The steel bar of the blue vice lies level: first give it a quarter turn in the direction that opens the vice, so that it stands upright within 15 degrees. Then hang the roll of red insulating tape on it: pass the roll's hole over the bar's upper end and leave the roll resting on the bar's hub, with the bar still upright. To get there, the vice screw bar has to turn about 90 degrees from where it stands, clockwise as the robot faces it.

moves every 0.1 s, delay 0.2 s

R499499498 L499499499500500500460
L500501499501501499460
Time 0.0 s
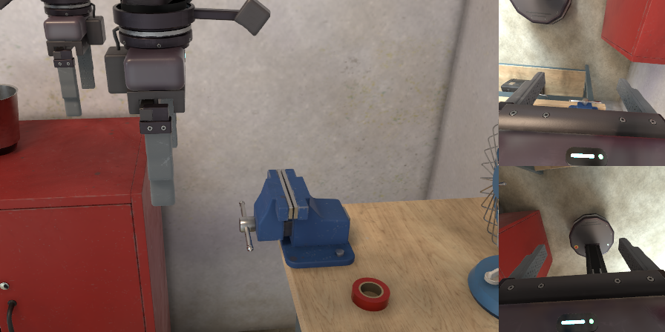C528 R479566366500600500511500401110e448496297 L435574438500600500489500599110e360496442

R498500499 L502504501502503498460
R498500499 L506508503504506497460
L511514506506510496460
L514518508507513494470
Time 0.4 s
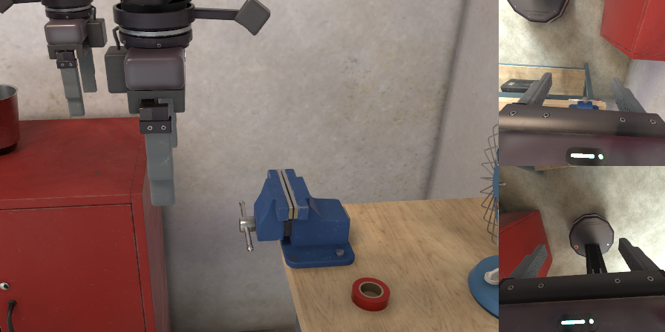C528 R479566366500600500511500401110e448496297 L437576439502600502492498600082e359497442

L516520509508514493500
L516520509509515493500
L516520510509515492500
L516520509509515492500
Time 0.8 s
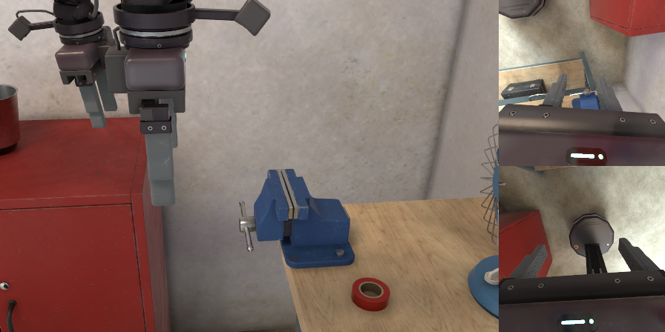C528 R479566366500600500511500401110e448496297 L443585443512599512511487598045e362499445

L517520509509515492500
L517520509509515493500
L517520509509515493500e508507508
L517520508509515493500e507508509
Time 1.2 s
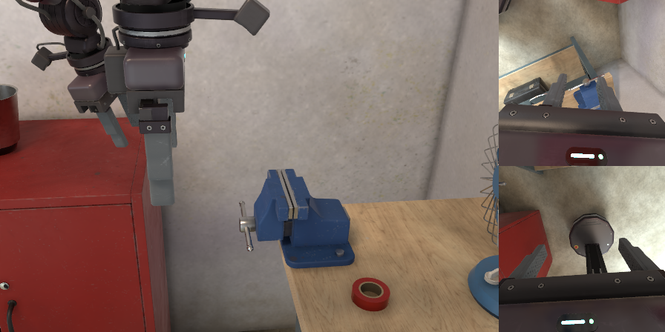C528 R479566366500600500511500401110e448496297 L451594448526594521531471591045e364502449

L516520508509515492500e506511510
L516520508508515492500e505512510
L516519508509515493500
L517519508509515493500
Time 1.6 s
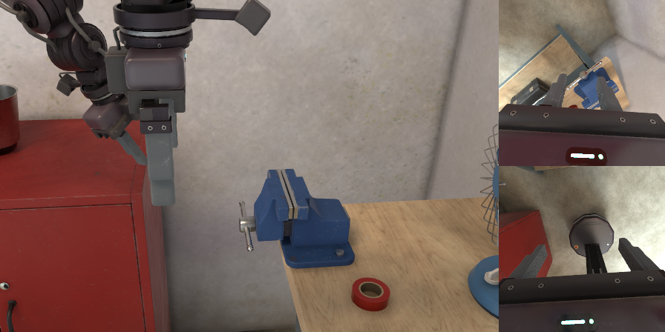C528 R479566366500600500511500401110e448496297 L459604452542587525547456576045e367506453

L518519508508515492500
L517520507508516492500
L516519507509516492500
L517519507509515492500
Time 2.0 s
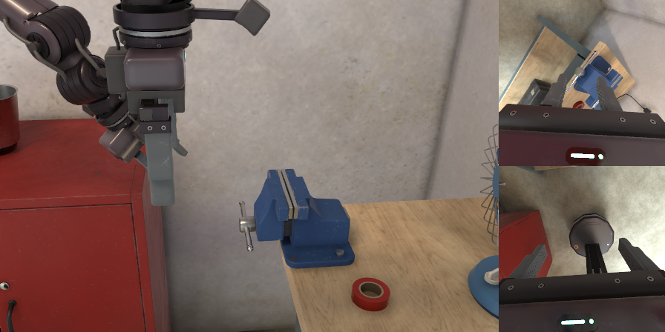C528 R479566366500600500511500401110e448496297 L467613457556579525557441557045e369511457

L517519507509515493500
L516519507509515493500
L516519507509515492500
L515518506508515493500
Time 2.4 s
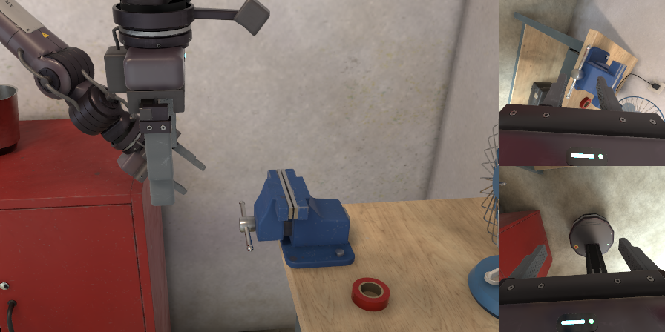C528 R479566366500600500511500401110e448496297 L475622460569569520561429534045e373519461

L514517505508514493500
L511513503506511494500
L506508501504507497500
L503502500503504498500
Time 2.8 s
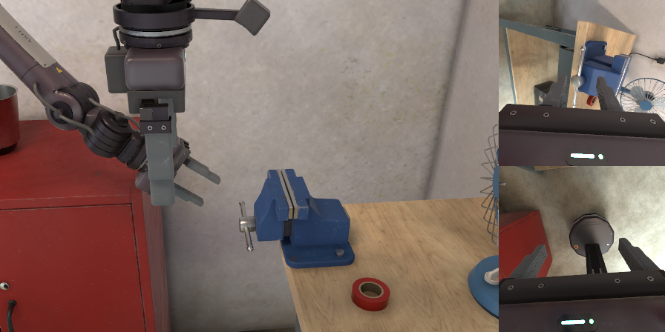C528 R479566367500600500511500401110e448496297 L482631464580559512558420512045e376531466

L500500499501501499500
hold
hold
hold
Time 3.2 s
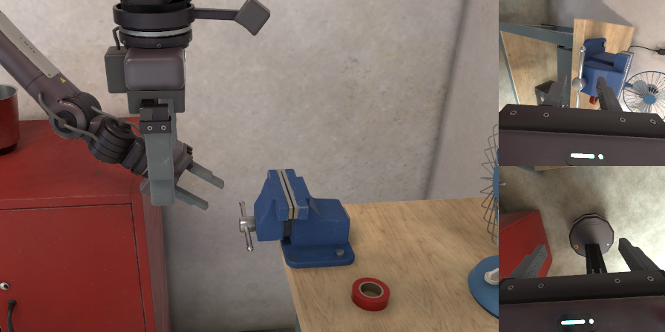C528 R479566366500600500511500401110e448495297 L483632464581557510557418507045e377535466

hold
hold
L499497498
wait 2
L499500499500500500487
L503503502
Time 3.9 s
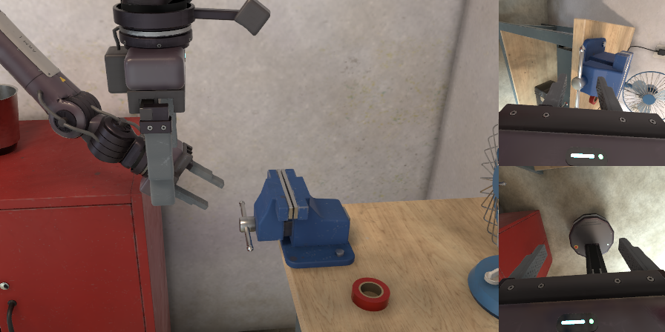C528 R479566366500600500511500401110e448496297 L483632464581557510557418507045e377535466

L508506507
L516512513500501500500
L522518517
L523519515
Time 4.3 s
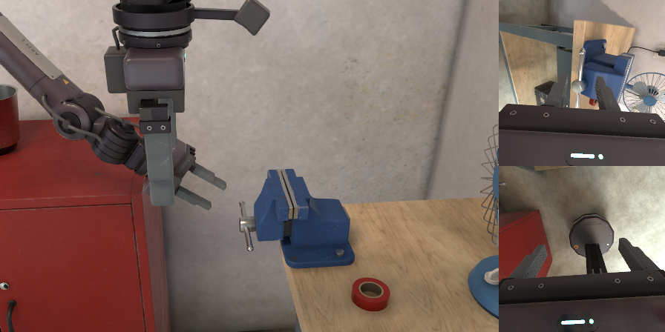C528 R479566366500600500511500401110e448496297 L485633466581557510557418507034e377538467

L521515511
L516511506
L511507501
L506502499
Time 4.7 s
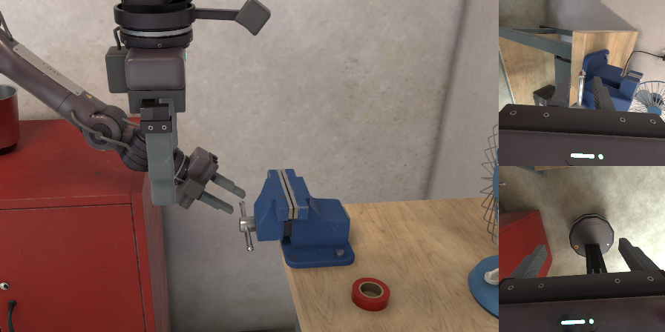C528 R479566367500600500511500401110e448496297 L496642473581557509557418507032e379554467

hold
hold
L498499500500500500468
hold
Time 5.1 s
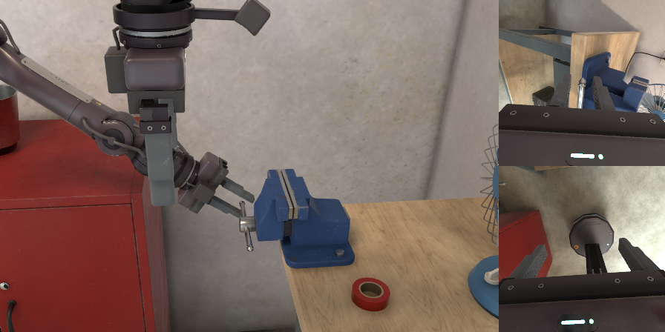C528 R479566366500600500511500401110e449495297 L499644473581557509557418507032e381559467

L499499499
hold
hold
hold
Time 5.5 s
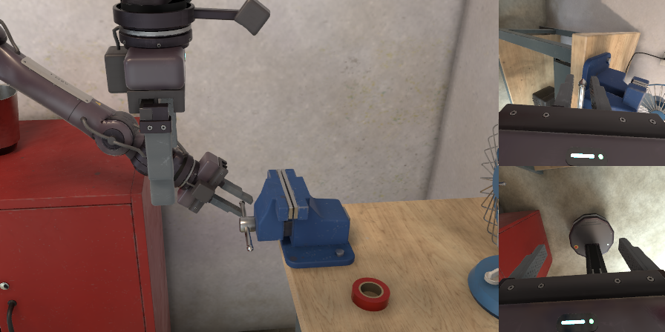C528 R479566366500600500511500401110e448495297 L499644474581558509557418507017e381559467

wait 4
L498499498
hold
hold
L498498498502501501500
L498496498504502502500
L497492498507505504500
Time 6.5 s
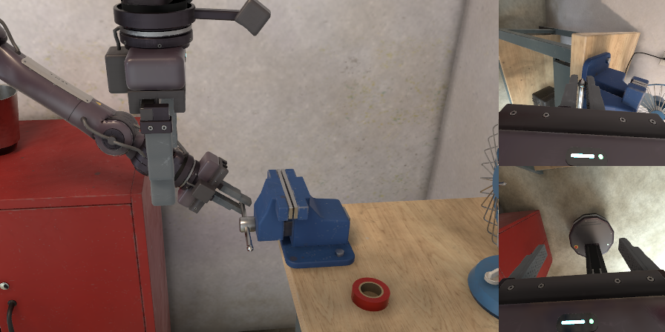C528 R479566367500600500511500401110e448495297 L499644474581558509557418506012e380559467

L497489497510507506500
L498486496512508507500
L498485495514508508500
L498484493514509508500
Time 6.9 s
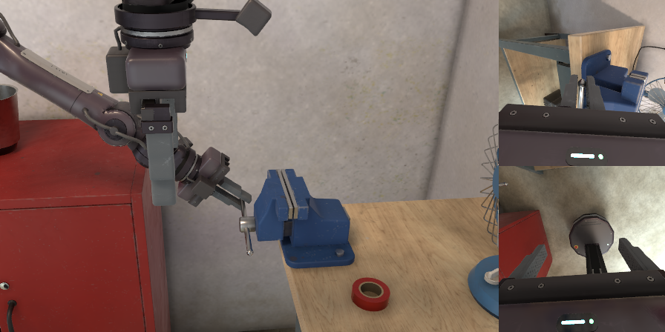C528 R479566367500600500511500401110e448495297 L499641473578562510563423492012e380556467

L498485492514509508500
L498485490514509508500
L499486489514509509500
L499487488514510508500
